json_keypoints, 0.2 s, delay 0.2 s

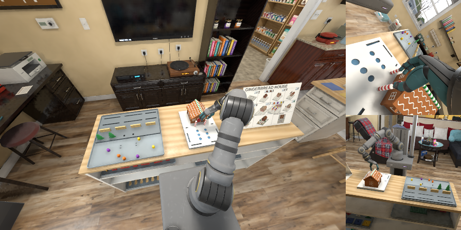R 459 -152 951, 14 8 -99, -6 100 7, 32, tips 13 17 105, 20 62 105, 6 62 105. Base. Camera 17 144 1554, 64 -11 -76, -17 -98 0
{"arm": {"points": [442.9, -162.2, 1070.0, 460.7, -178.4, 949.5, 457.5, -126.3, 953.4], "thumb": [12.8, 17.2, 104.7], "index": [20.4, 62.1, 105.3], "middle": [5.7, 62.4, 105.2]}, "base": [0.0, 0.0, 0.000]}

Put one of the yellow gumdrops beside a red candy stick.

{"arm": {"points": [424.7, -65.5, 1070.1, 418.6, -103.4, 953.3, 443.2, -56.2, 948.9], "thumb": [12.9, 16.5, 104.7], "index": [20.4, 62.5, 105.2], "middle": [5.7, 62.9, 105.1]}, "base": [0.0, -0.1, 0.000]}
